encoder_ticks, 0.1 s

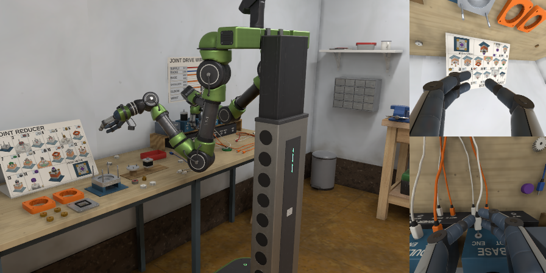R joints 0 41 71 -42 -104 -108, 690 -295 948, -1 0 -100, -7 100 0, 6, tips 0 -12 145, 12 9 146, -12 12 147. L joints 23 3 138 -46 -80 -98, 494 493 1091, 69 40 -60, -33 91 23, 24, tips 0 21 145, 12 -20 147, -12 -20 146. Torso joints 599. Base. Camera -925 1362 1443, 66 -71 -24, -73 -68 0
2051,2509,2859,1575,863,817,6,0,-12,145,12,9,146,-12,12,147,2307,2081,3616,1529,1134,936,24,0,21,145,12,-20,147,-12,-20,146,599,0,0,2048

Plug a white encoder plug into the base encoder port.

2050,2520,2840,1576,874,824,0,0,0,139,12,-1,142,-12,0,142,2307,2081,3616,1529,1134,936,25,0,22,146,12,-21,147,-12,-21,147,599,0,0,2048
